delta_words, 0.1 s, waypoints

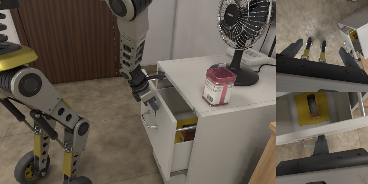R 67 489 657, 46 88 11, 24 0 -97, 0. L -222 20 1103, 0 100 0, 86 0 -52, 110. Camera 767, 0 53 85, 100 1 0

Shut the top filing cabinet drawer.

R right 23 away 6 tipaway 0 open 2 L down 1
